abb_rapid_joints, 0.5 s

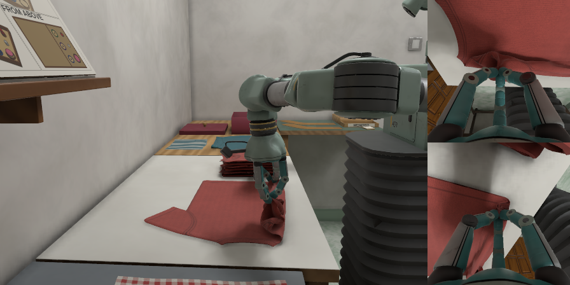R joints 91 30 -96 106 -116 103 59, 440 -106 28, -13 1 -99, -96 26 13, 2, tips 0 -8 147, 7 6 147, -9 4 146. L joints 99 39 -100 103 -113 106 -31, 475 193 74, -10 1 -100, 50 -87 -6, 0, tips 0 8 146, 6 -6 147, -6 0 144. Torso joints 248. Base. Camera 534 1020 368, 8 -98 -20, -100 -8 -2
T_ROB_R: MoveAbsJ [90.6,29.5,-96.2,106.2,-116.2,102.9,58.9], vmax, fine, tool0;
T_ROB_R: g_MoveTo 1.7;
T_ROB_R: Set_thumb [0.0,-8.2,146.7];
T_ROB_R: Set_index [7.0,5.6,147.1];
T_ROB_R: Set_middle [-8.5,4.0,145.5];
T_ROB_L: MoveAbsJ [99.1,38.9,-99.9,102.8,-113.1,105.8,-30.9], vmax, fine, tool0;
T_ROB_L: g_MoveTo 0.0;
T_ROB_L: Set_thumb [0.0,8.0,146.5];
T_ROB_L: Set_index [6.3,-6.2,146.9];
T_ROB_L: Set_middle [-5.9,0.3,143.8];
Set_torso [248.2];
Set_base [0.0,0.0,0.0];

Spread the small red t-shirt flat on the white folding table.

T_ROB_R: MoveAbsJ [90.8,30.1,-96.6,110.9,-121.1,101.4,64.1], vmax, fine, tool0;
T_ROB_R: g_MoveTo 23.4;
T_ROB_R: Set_thumb [0.0,14.8,132.2];
T_ROB_R: Set_index [-21.4,-12.5,123.7];
T_ROB_R: Set_middle [16.8,-10.0,125.6];
T_ROB_L: MoveAbsJ [95.1,37.9,-100.3,100.1,-117.2,100.2,-29.5], vmax, fine, tool0;
T_ROB_L: g_MoveTo 22.7;
T_ROB_L: Set_thumb [0.0,-14.4,131.8];
T_ROB_L: Set_index [-20.7,12.5,123.4];
T_ROB_L: Set_middle [16.8,10.2,126.6];
Set_base [-0.1,0.0,0.0];
